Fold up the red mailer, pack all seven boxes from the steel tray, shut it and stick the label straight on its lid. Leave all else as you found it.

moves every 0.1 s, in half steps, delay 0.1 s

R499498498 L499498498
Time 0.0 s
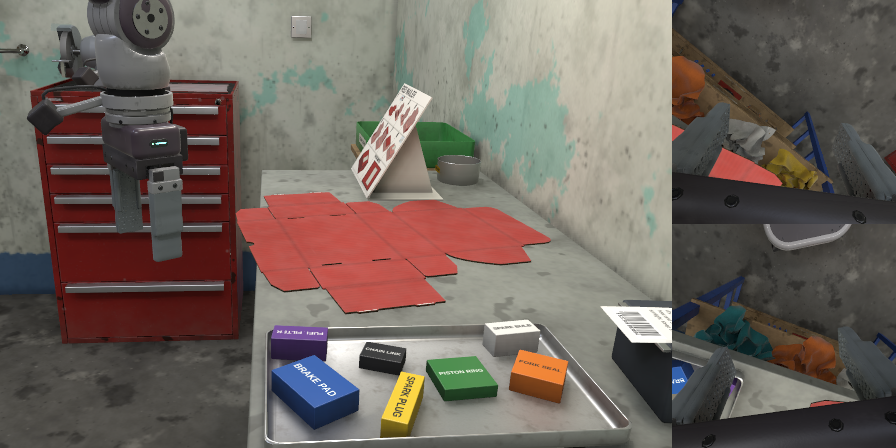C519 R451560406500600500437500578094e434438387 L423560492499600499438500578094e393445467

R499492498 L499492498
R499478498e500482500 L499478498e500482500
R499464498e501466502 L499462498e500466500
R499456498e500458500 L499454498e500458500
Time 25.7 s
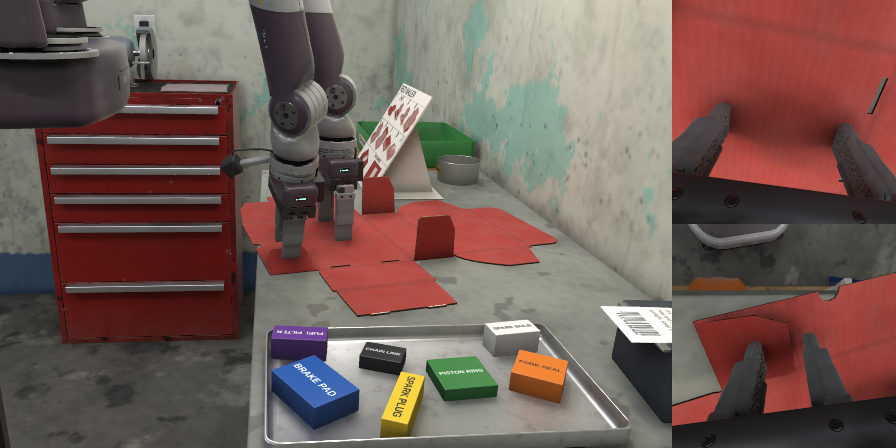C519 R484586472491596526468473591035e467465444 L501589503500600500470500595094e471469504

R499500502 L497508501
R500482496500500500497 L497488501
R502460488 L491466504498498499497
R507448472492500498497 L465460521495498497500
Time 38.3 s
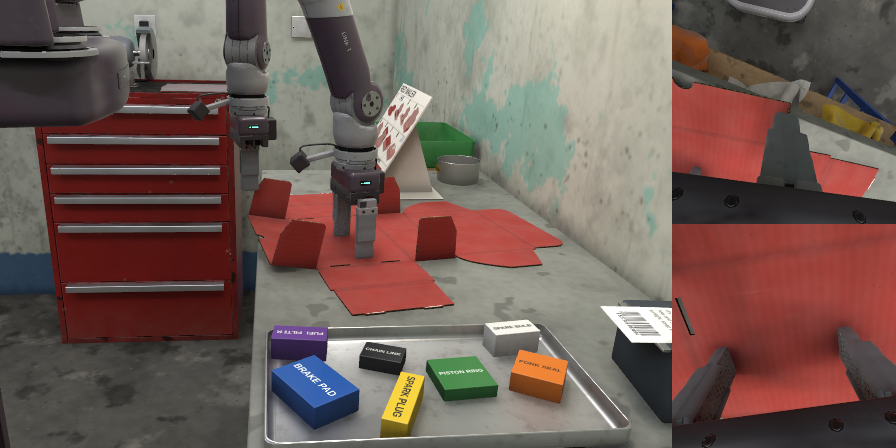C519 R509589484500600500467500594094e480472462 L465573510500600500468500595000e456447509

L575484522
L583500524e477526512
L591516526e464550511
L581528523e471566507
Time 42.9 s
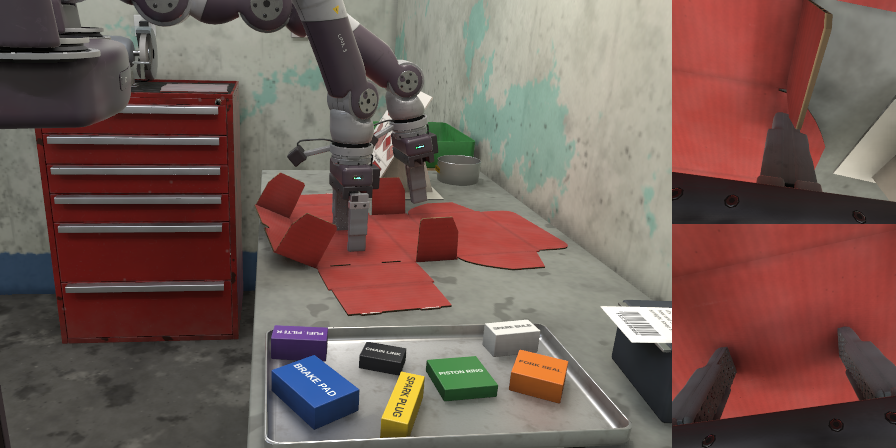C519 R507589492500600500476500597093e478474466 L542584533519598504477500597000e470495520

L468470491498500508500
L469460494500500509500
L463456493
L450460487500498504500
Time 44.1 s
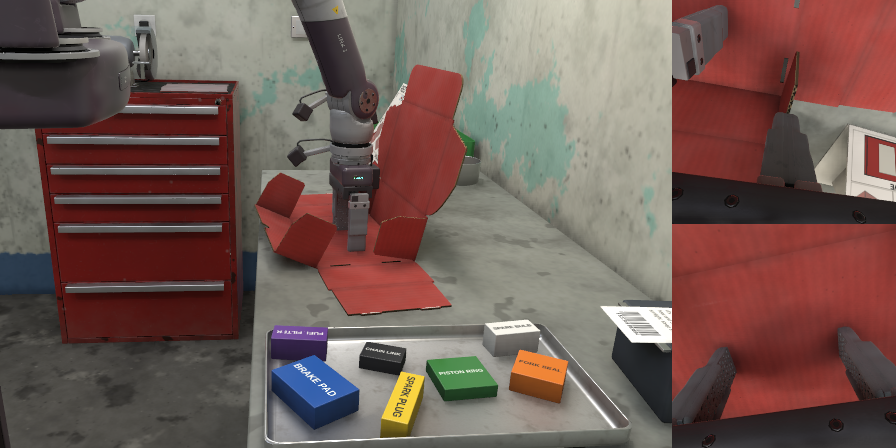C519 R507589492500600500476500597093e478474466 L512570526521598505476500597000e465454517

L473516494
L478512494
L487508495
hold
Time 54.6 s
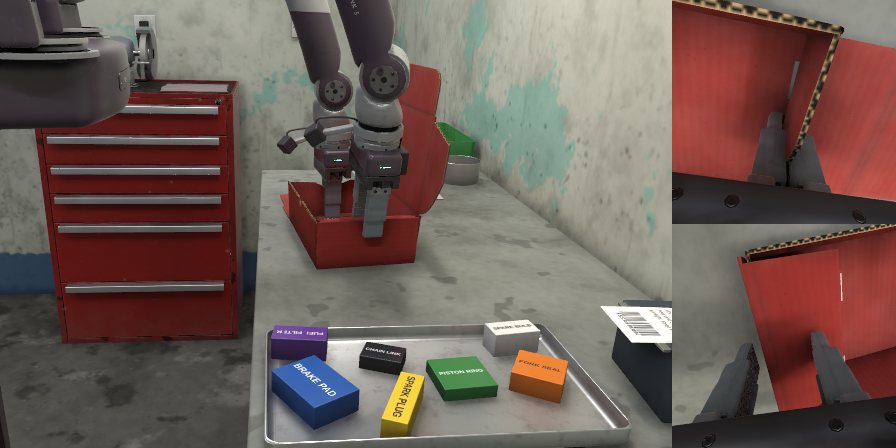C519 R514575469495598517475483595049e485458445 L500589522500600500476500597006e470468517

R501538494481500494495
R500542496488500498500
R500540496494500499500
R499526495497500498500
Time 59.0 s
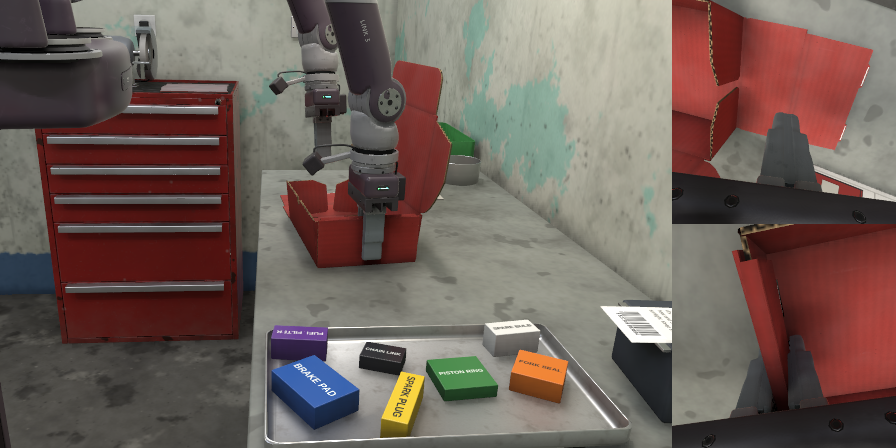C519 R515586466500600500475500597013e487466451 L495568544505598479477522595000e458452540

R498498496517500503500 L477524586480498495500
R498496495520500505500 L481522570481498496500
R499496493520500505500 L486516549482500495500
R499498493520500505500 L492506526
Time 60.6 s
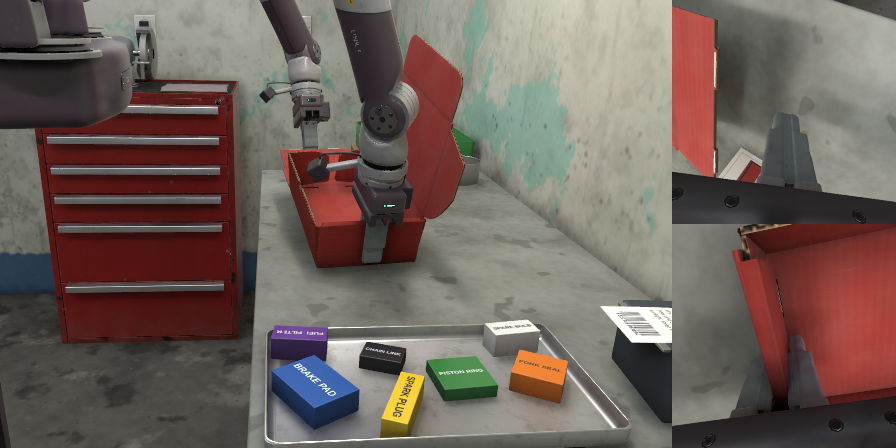C519 R515585464494597525476474594013e489467439 L489574566510591459478542588000e450467560

hold
L505504471498500499500
L512510442497500498500
R499498497500500500500 L514508430494500499500
R499498497497500498500 L514504432492500498500
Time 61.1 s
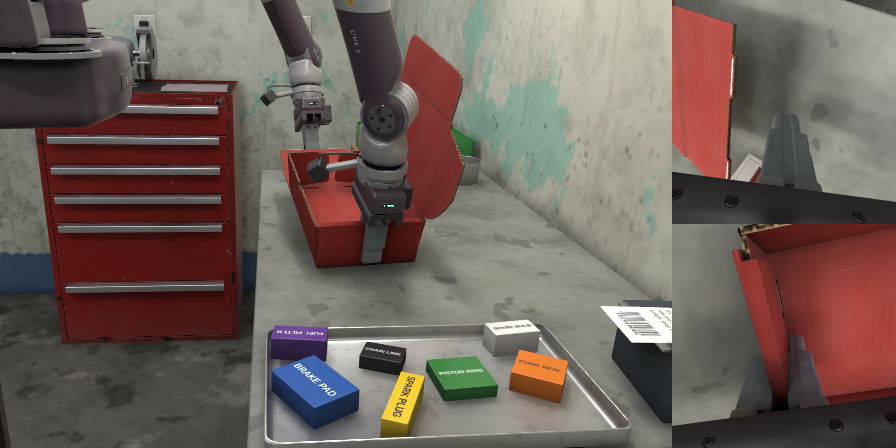C519 R515585465494597525476474594013e489467439 L490575560511590458478543587000e452467558

R497498501488500498500 L512504442490500497500
R498498503478500494500 L508504454490500497515
R497500505474500492500 L505504466492500498500
R497498505476500493500 L504500472494500499526
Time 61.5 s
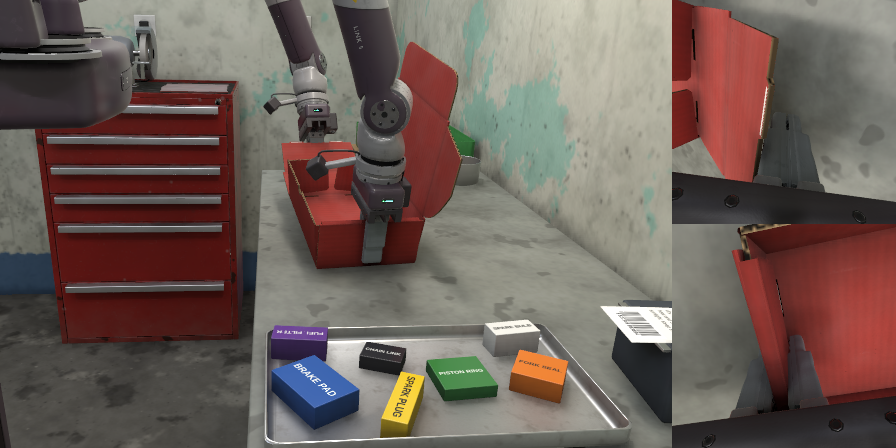C519 R515585464496599516476484596013e489466443 L493576548512587453479549585014e455467553

R498498503482500495500 L505484471496500500500
R499500502489500496500 L505466466497500498510
R498500499494498499500 L508456458
R498502496 L509454452498500499500
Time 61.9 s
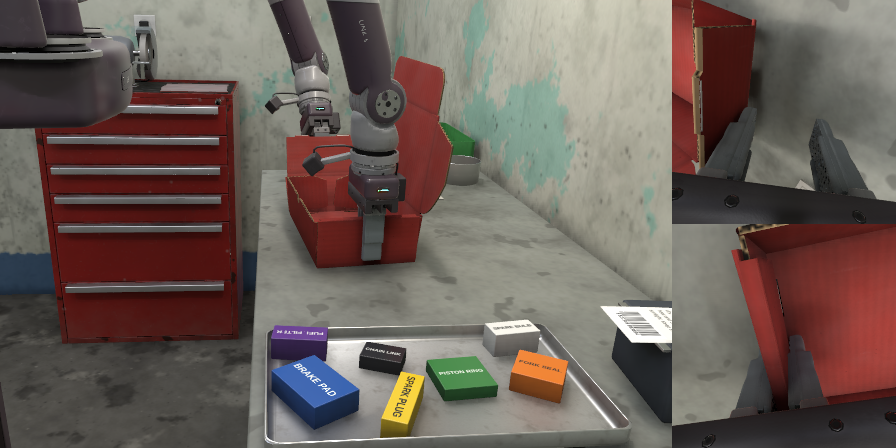C519 R515586466500600502476498597013e487465449 L495574542513585449479552583050e457465551

L509462448
R499500497497500498500 L510476446
L511494449500500500500
L509510452502500501504
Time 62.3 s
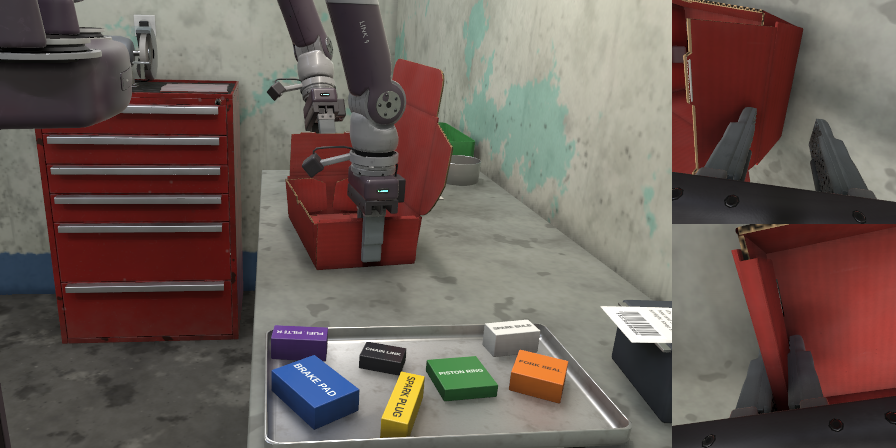C519 R515586465500600501475499597013e487466450 L497566531513585449479552583050e458457543

L506518462503500502500
L503522470504500500503
L504522477506500501500
L502520480508500502500
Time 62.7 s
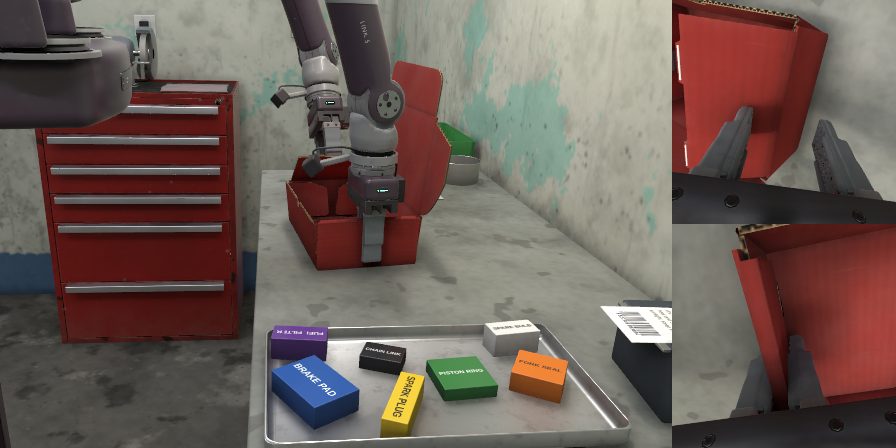C519 R515586465500600500475500597013e487466450 L500570523513587452479550584056e462458538

L502512480
L503508479504500500500
L500508484516500504500
L497510494528500507496
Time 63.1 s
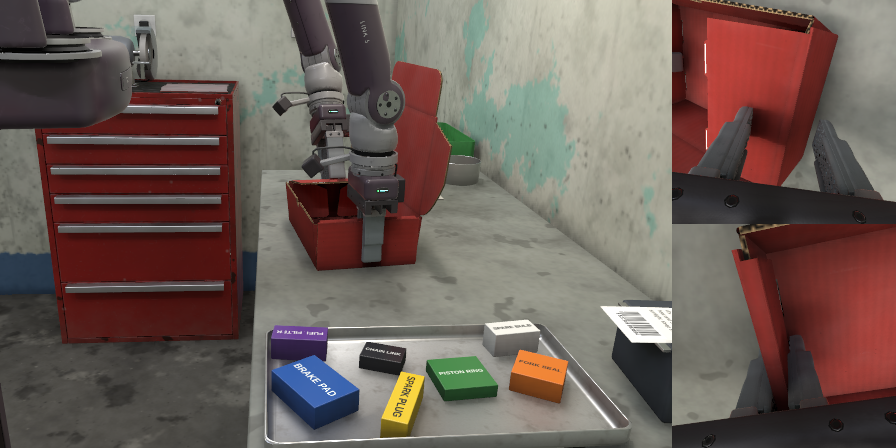C519 R515586465500600500475500597013e487466450 L501572519512589455478546586056e464459534

L497510498534500508500
L496510502536500509496
L497518505537500507500
L496528507535500506500
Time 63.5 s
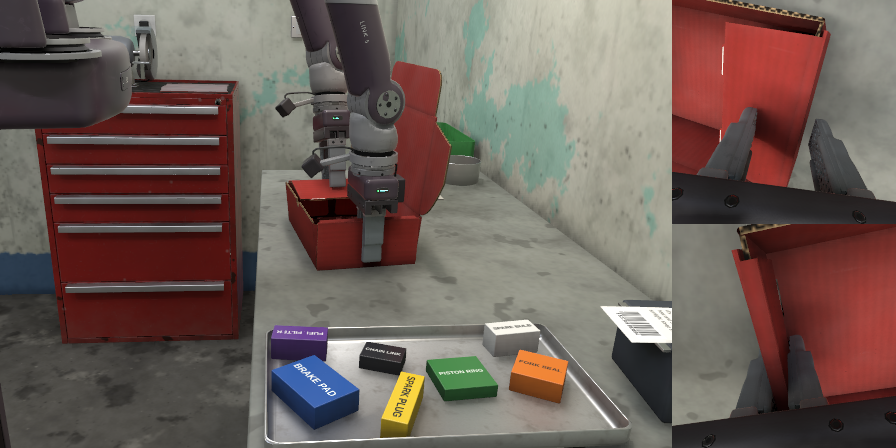C519 R515586465500600500475500597013e487466450 L501574519505597477476524594049e465456524

L498536508527500506500
L499540506519500504495
L497540505512500502500
L495538504509500500500
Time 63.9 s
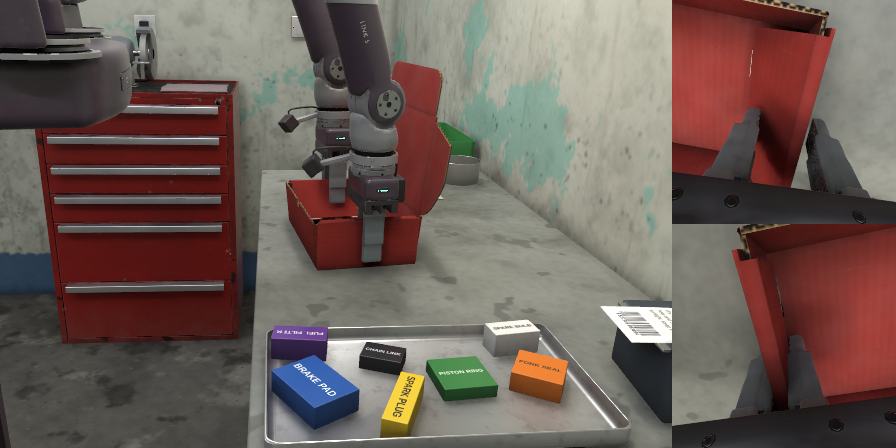C519 R515586465500600500475500597013e487466450 L501581520501600496476504597044e468461517

R497498501 L496524502
L498510503501500498497
L497500505497500498507
L496496507494500499481
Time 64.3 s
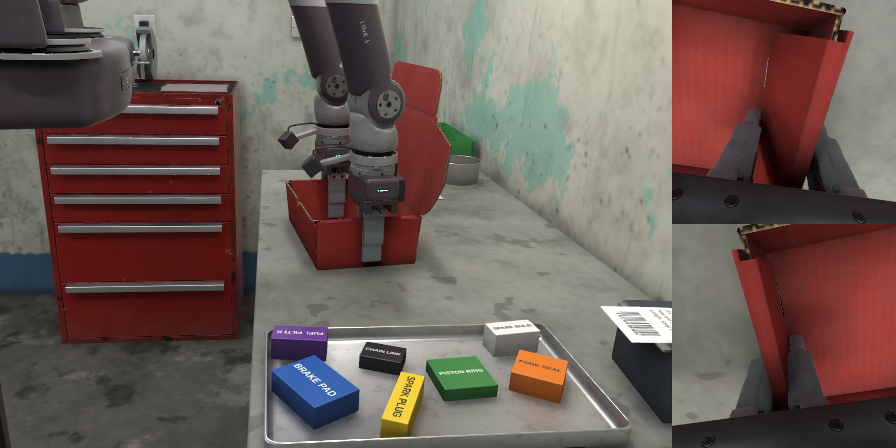C519 R515586465500600500475500597013e487466450 L500587521500600500476500597041e470466516

L498496508
L496496507
L496498507500500500477
hold
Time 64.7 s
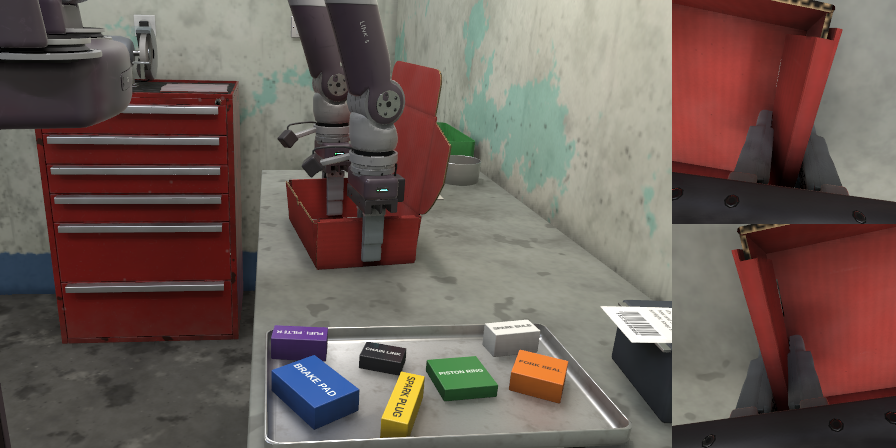C519 R515586466500600501475500597013e487466451 L500587521501600496476504597023e469466518

hold
hold
hold
hold
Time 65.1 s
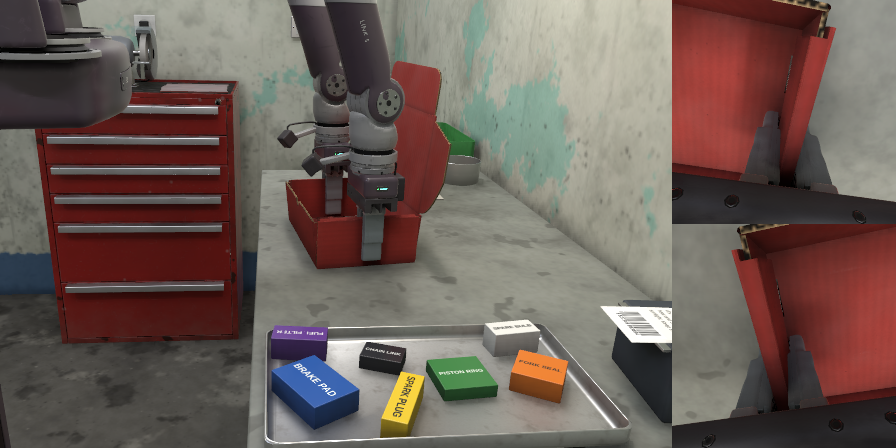C519 R515586466500600500475500597013e487466451 L500587522501600499475502597013e469466518

L497498501502500501500
R498498496 L495498504514500503500
R498496496 L494498506526500508500
L495500509536500509500
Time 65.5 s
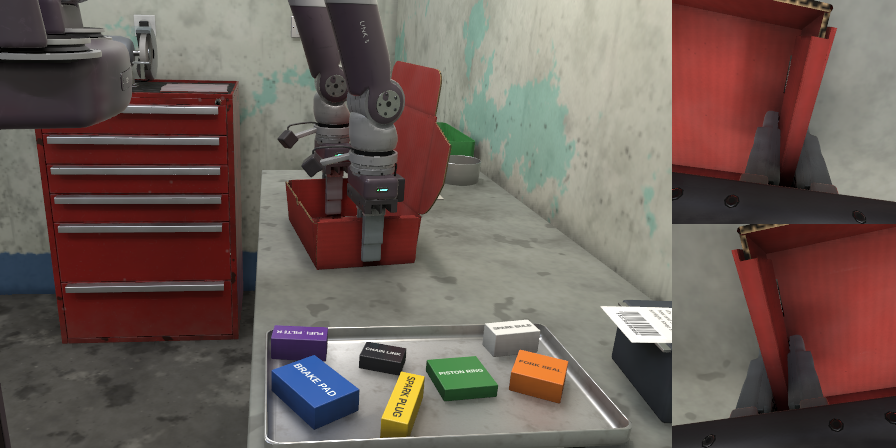C519 R515586466500600500475500597013e487466451 L500587522500600502476498597013e470466517

R499494497 L496502511542500510500
L494502510544500511500
L494504510540500511500
hold
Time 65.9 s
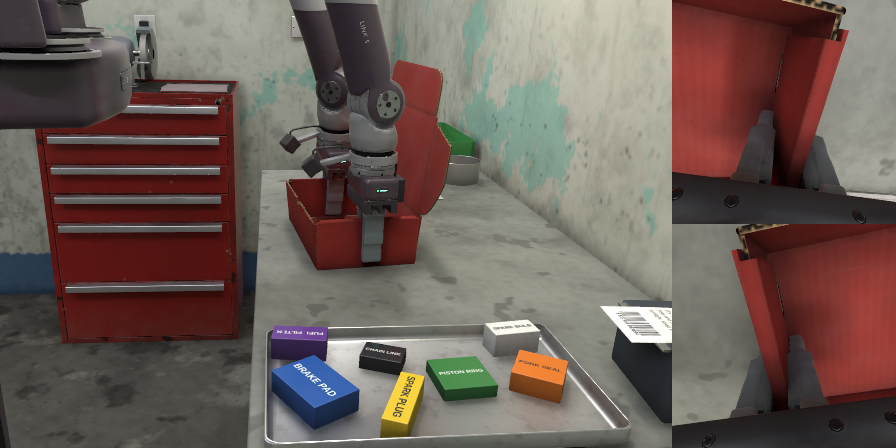C519 R515586465500600501475500597013e487466450 L500586524495598521476478595023e471467509

hold
hold
R498496503500498500523 L494504499503498502511
R496494507 L495500493488498500500
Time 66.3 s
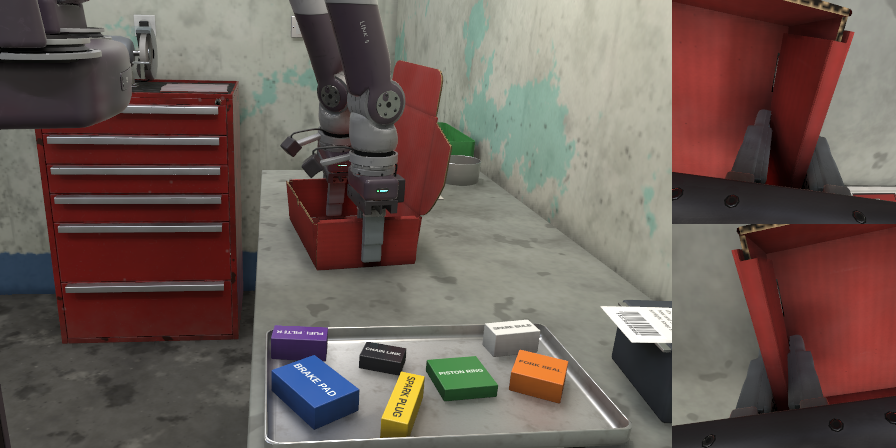C519 R515586465500600501476499597013e487466450 L500586524494597526476474594026e471468508

R497476505 L498480492480500498500
R497454501 L501454494476500493500
R496432495 L501428498479500493500
R498418492498500499496 L499414502482500495495
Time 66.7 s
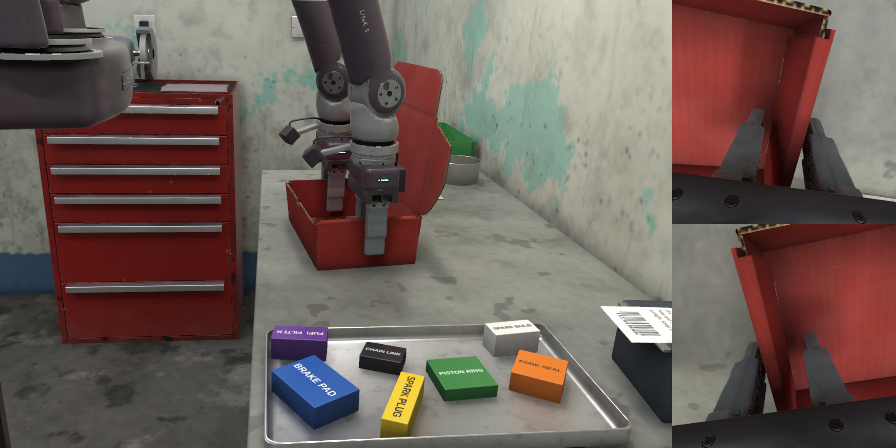C519 R515581466500600501475499597036e486461450 L500582522498600509475491596037e469462514

R499424493 L497420501489500499500
R498440496499502502468 L497438501497500501469
R498468499 L500466500
R500496500 L500492500
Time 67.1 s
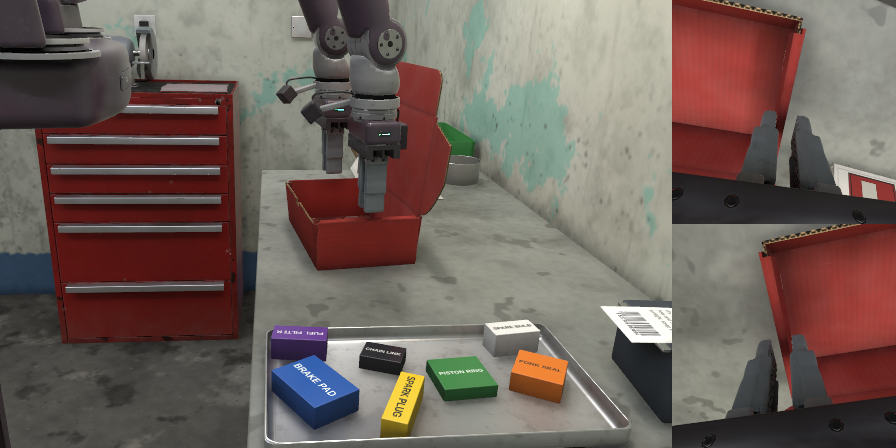C519 R515565465501600500475500597002e481448447 L499566522500600500475500597001e463449517

R499514502 L500512500
R497522501 L498522499
R496524500 L498522499
R497520501 L497520498
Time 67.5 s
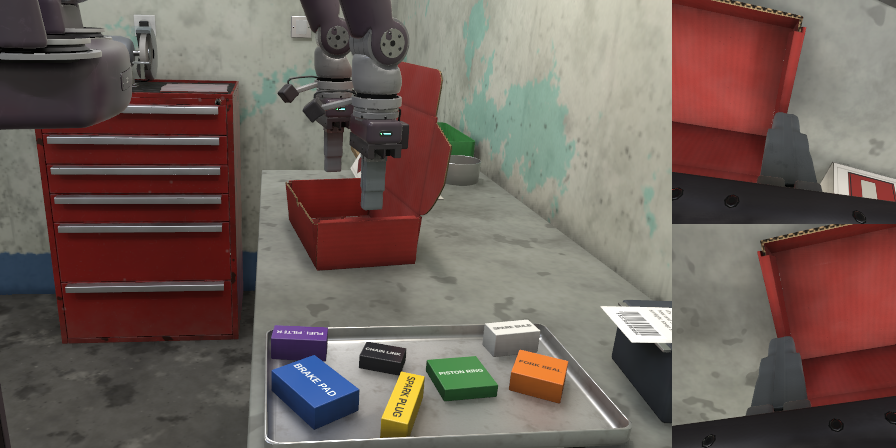C519 R515567465500600500475500597000e482450448 L500568522500600500475499597000e464450517

R497516501 L498516499
R498514499 L498514499
hold
R498506496 L497508501
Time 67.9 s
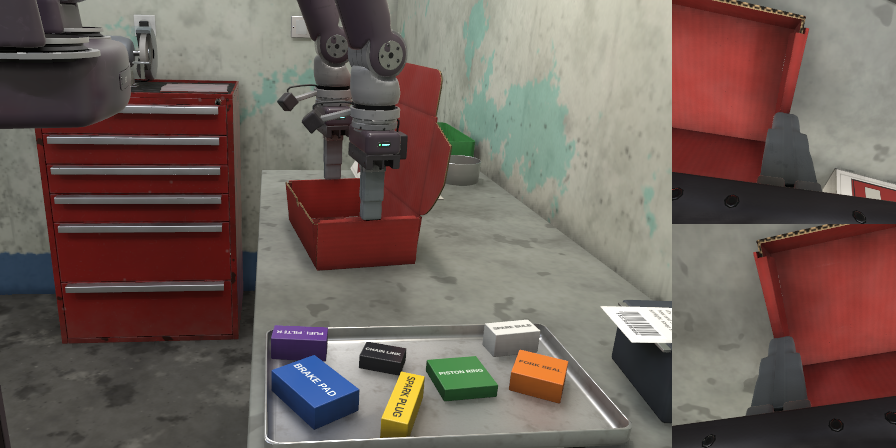C519 R515570466501600500475500597000e483453449 L500571522500600501475499597000e465453517

R494482490 L493488505500498500500
R490454481500498500500 L487462511500496500500
R484430463 L472438521500494500500
R472426445500498500540 L455432530500494500540
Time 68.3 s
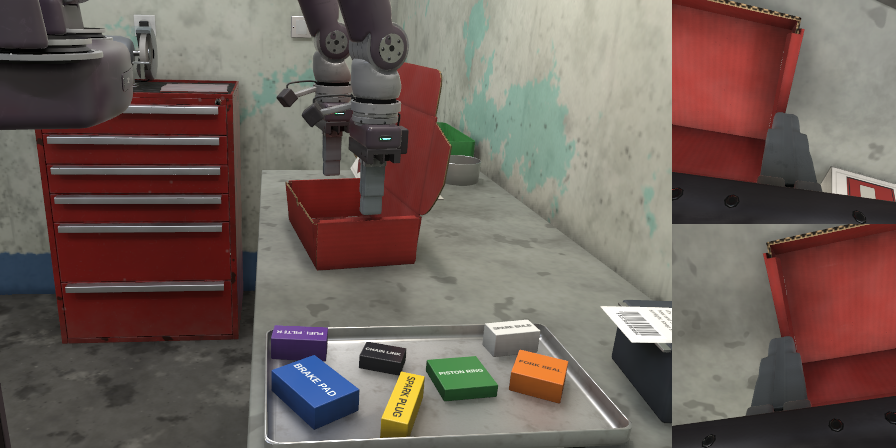C519 R515566464500600500475500597000e482448447 L499568523500600500474500596000e463449517

R465440427500498500540 L445444540500494500540
R462458416499498502540 L440460549500494500540
R463470412499498502540e486458448 L437476554500494500521e480480519
R463476412497498501540 L433484556501494503500
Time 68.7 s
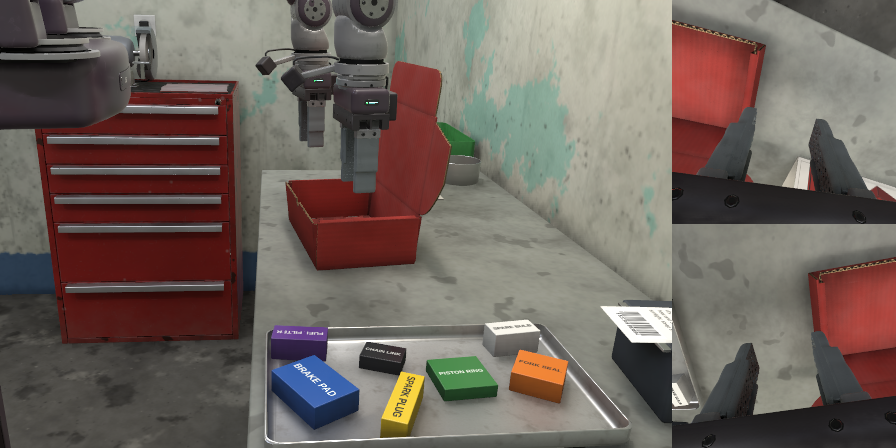C519 R508553449500600501473499596049e476435436 L488556531501600500469500595050e455437523

R462476409497500501515 L432486555499494502500
R457476409499500502500 L430486554500494500500
R456476408499498502500 L427484555502494501500
R458478407 L429484556502492501500
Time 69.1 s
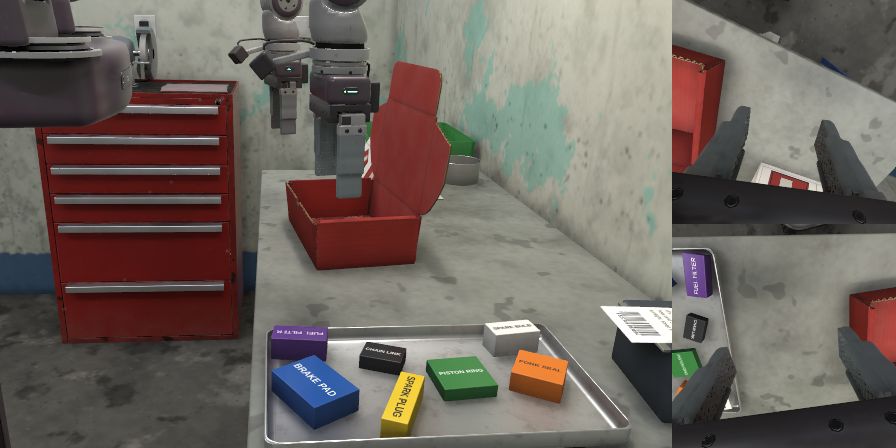C519 R501548429500600501472499596093e471427424 L474553543501600499465501594060e447431531

R460478408497498501500 L432486555502492501500
R461478411 L432488555501494503500
R459476410497498501500 L431486557501494503500
R461478411 L432486555502494501500
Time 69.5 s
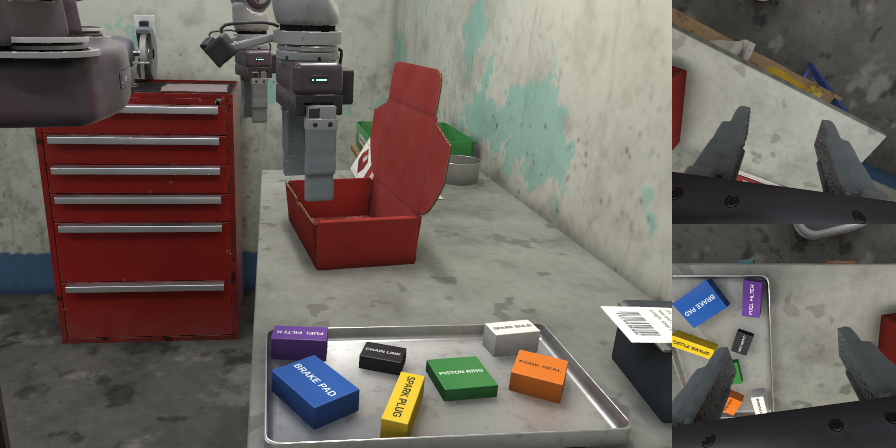C519 R493544409500600501471499596093e465422411 L459550555501600500461501592060e437427540

R466482426 L442488545502494501500
R474486444 L456492533502494501500
R486492469497498501500 L476496518
hold
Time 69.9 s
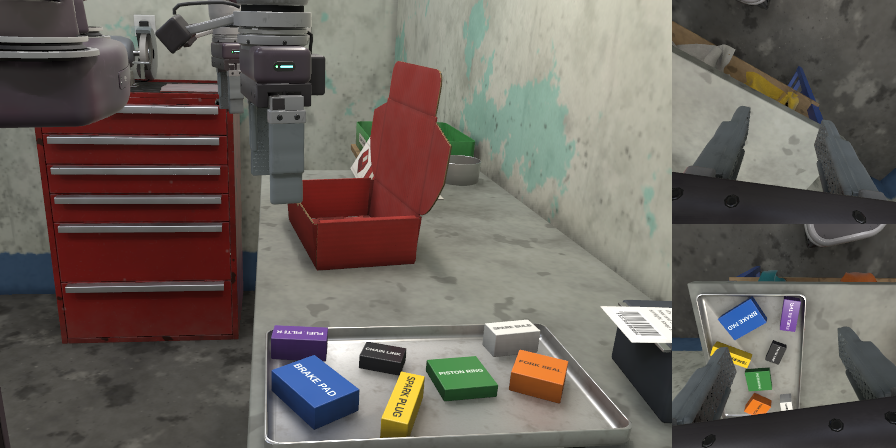C519 R487540393501600501470499596093e458419403 L446547564501600500457501590060e429425546

hold
R498498499
R497498498
hold
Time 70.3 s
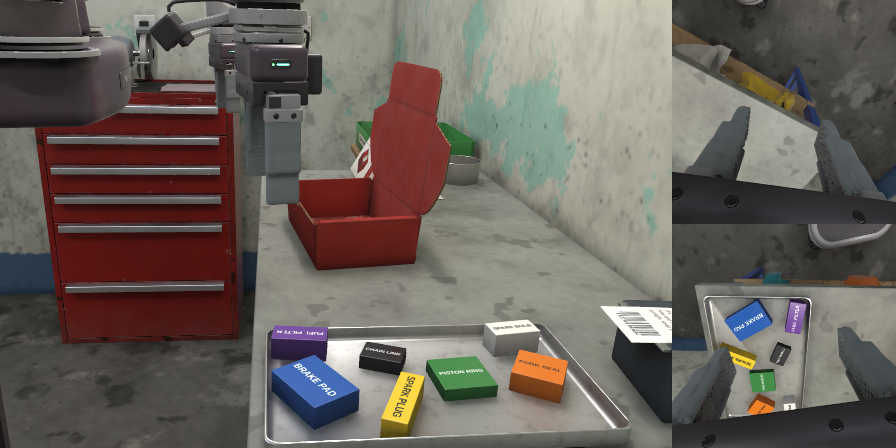C519 R487539392500600500470500595093e458419402 L446547565500600500456500590060e428425546

L497498501
hold
hold
L497500501
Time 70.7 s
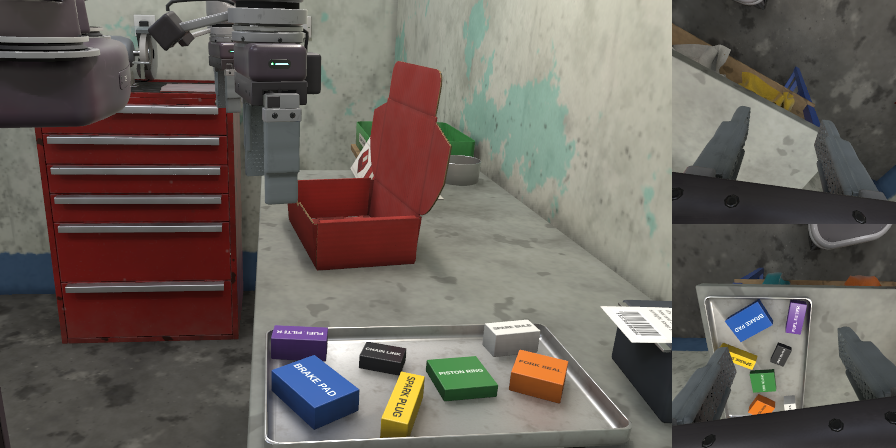C519 R486539392500600500470500595093e458419402 L446547565500600500456500590060e428425546

hold
hold
B504502497
B514508489
B523514481
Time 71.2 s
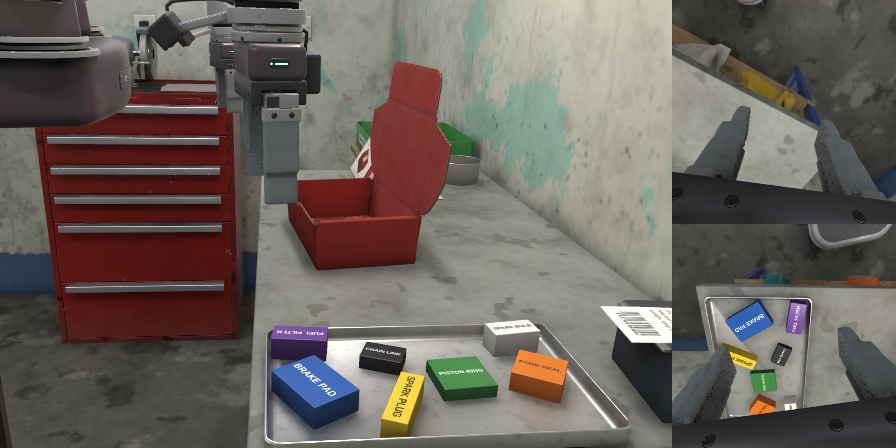C519 R486539392501600500470500595093e458419403 L447547565501600500457500590060e429425547

B526516479
B519512485
hold
hold
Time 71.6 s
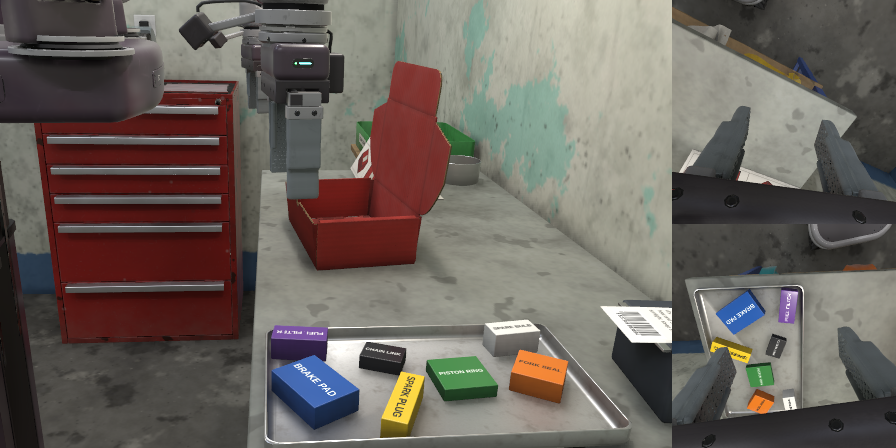C519 R492540397500600500475500597093e462419407 L461549573500600500462500592060e441425553

hold
hold
hold
hold
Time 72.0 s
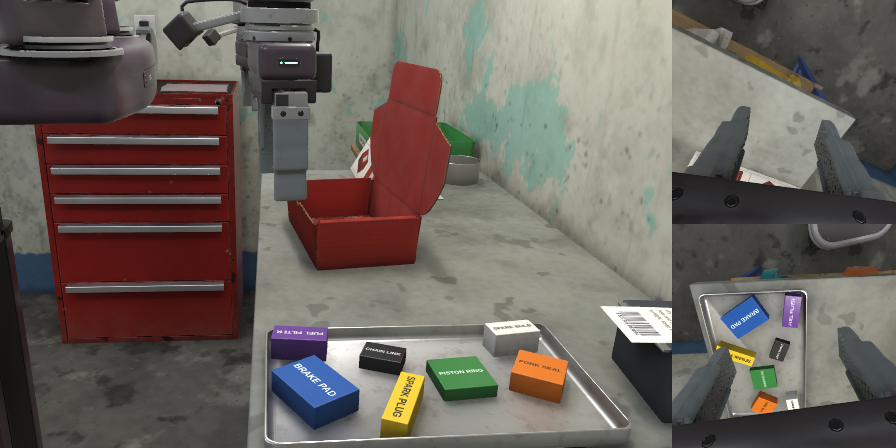C519 R489539394501600501475500597093e462419407 L458547570501600501462500592060e441425553

hold
hold
hold
R501516485500526500500
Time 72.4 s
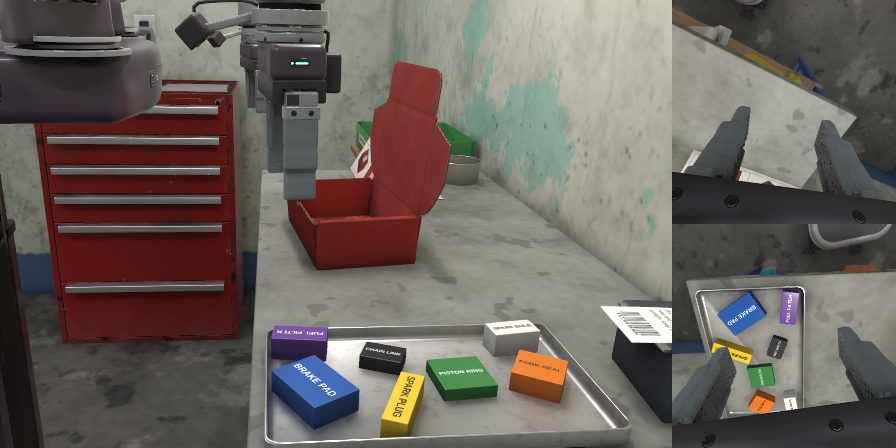C519 R491539396500600500475500597093e462419407 L460548571500600500462500592060e441425553

R508536475500552500483
R513550469500560500500
R514554462500562500500
R512556461500562500500
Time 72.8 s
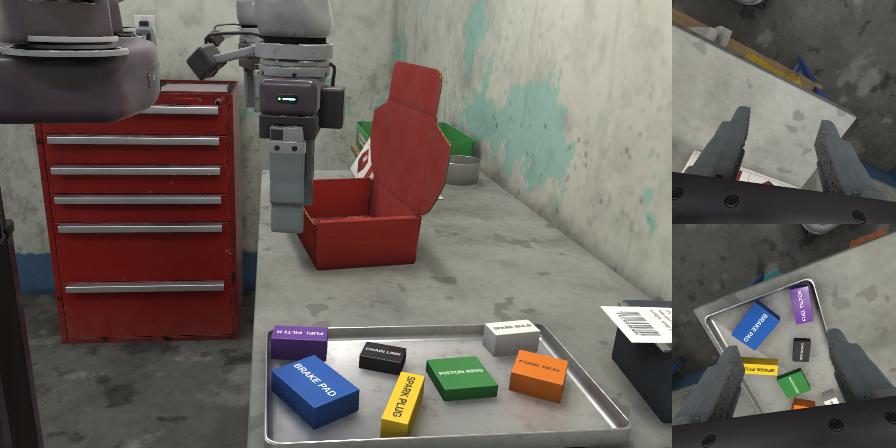C519 R493548390500600500512500599076e468424403 L460547571500600500462500592060e441425553

R511558461499560497500
R511558461499560497500
R511554461498562499500
R510546467498562499500
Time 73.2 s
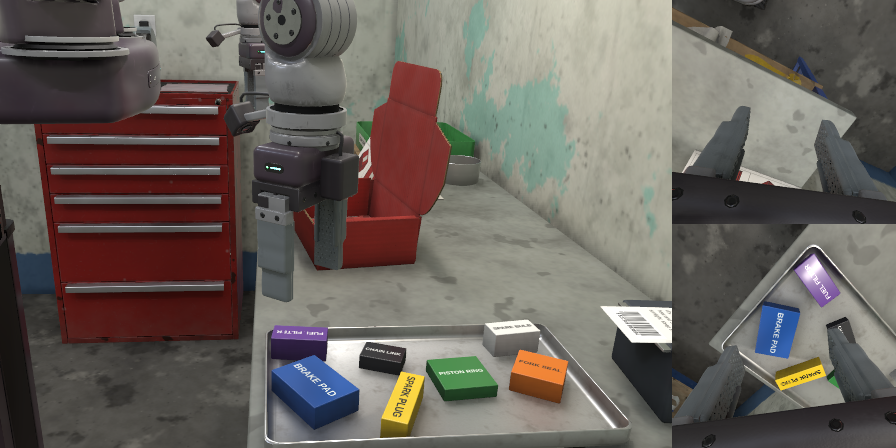C519 R496561382500600501555499583076e476436393 L460547571500600500462500592060e441425553

R509534478498556499500
R504516488498534499500
R498502495499512497500
hold
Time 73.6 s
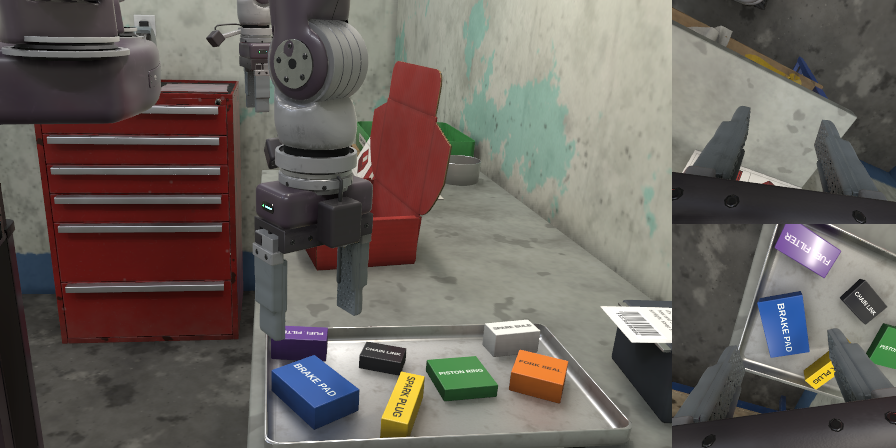C519 R498568377500600500579500561076e479443389 L460547571500600500462500592060e441425553

R497498501
hold
hold
R499498502
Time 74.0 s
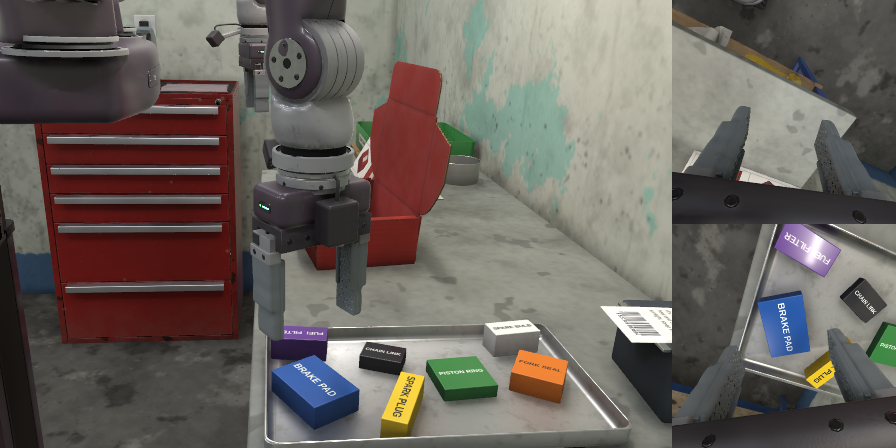C519 R498567377501600500580500560076e479443389 L460547571500600500462500592060e441425553

R500498504
hold
hold
hold
R506542487500500500488
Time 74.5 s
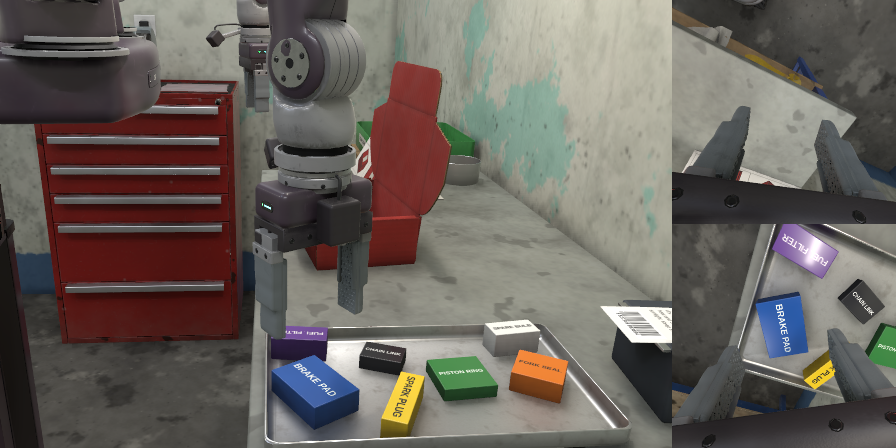C519 R498567378501600500580500561076e479443389 L460547571500600500462500592060e441425553

R512582479500502500500
R511584483
R504564493
R499540497
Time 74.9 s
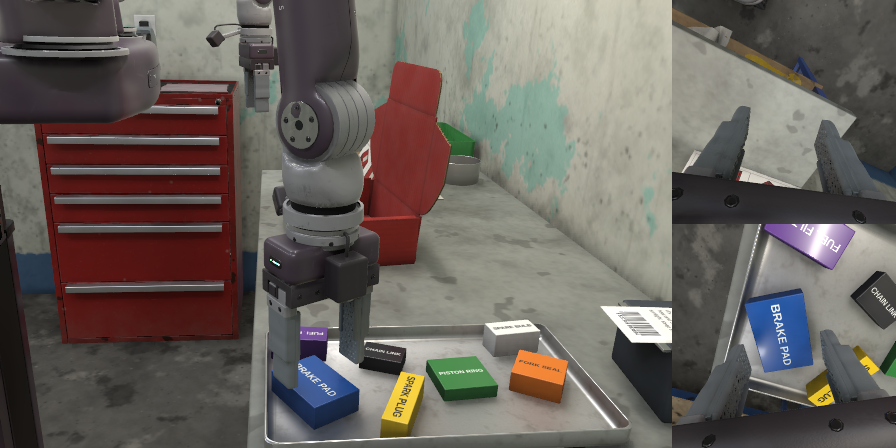C519 R500581375500600500580500560064e484456385 L460547571500600500462500592060e441425553

R497520501498500499491
R497506501
R496500498
hold
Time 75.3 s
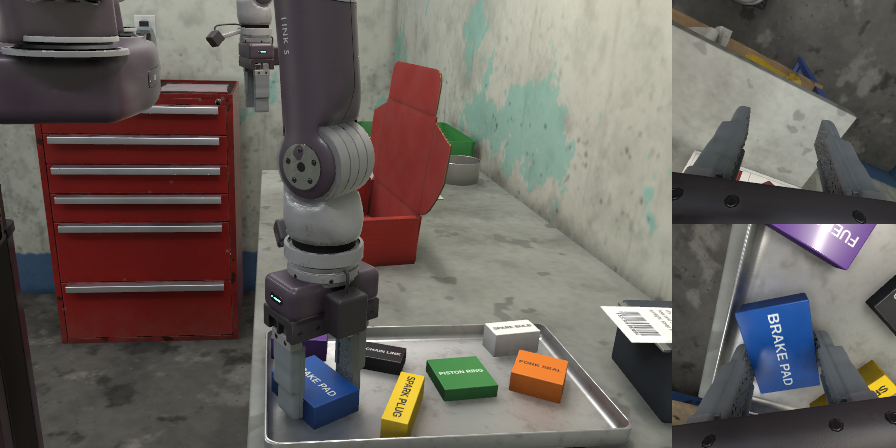C519 R500587375500600500580500560055e486462384 L460547571500600500462500592060e441425553

hold
hold
R499498502500500500460
R499498502500500500460
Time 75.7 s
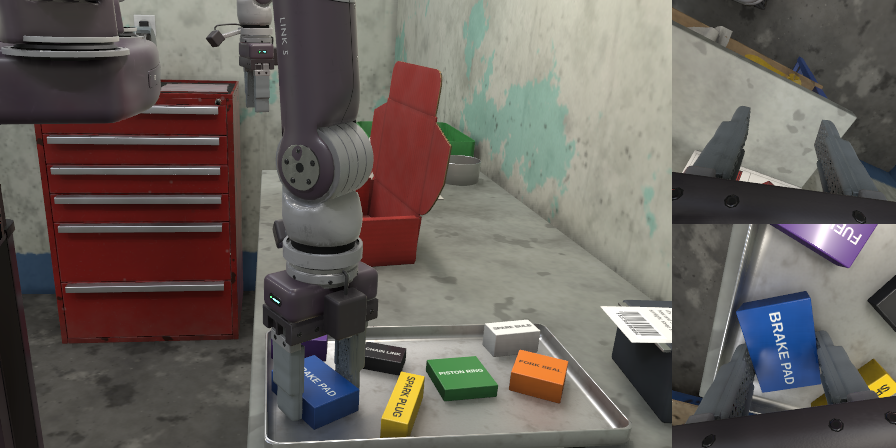C519 R500587374500600500580500560055e485462383 L460547571500600500462500592060e441425553

R497498501500500500460
R498498499501500498490
R497478501501500498490
R499438502500500500490
